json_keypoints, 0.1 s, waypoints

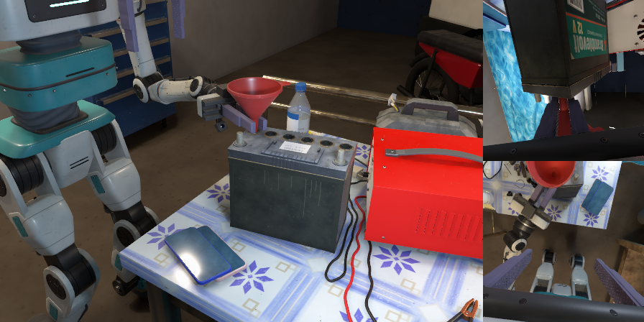R 371 39 384, 0 0 -100, 0 -100 0, 128. L 586 95 219, 90 -44 0, 44 90 0, 17. Camera 1029 -608 590, -50 72 -48, 83 56 0
{"right": {"points": [370.7, 38.5, 504.5, 370.7, 112.6, 384.5, 370.7, -35.4, 384.5]}, "left": {"points": [477.7, 147.0, 218.8, 593.8, 111.3, 219.0, 577.5, 77.9, 219.1]}}

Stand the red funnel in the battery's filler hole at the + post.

{"right": {"points": [370.7, 38.5, 504.5, 370.7, 112.5, 384.5, 370.6, -35.5, 384.5]}, "left": {"points": [477.6, 146.7, 215.0, 589.9, 103.3, 215.0, 581.1, 85.3, 214.8]}}
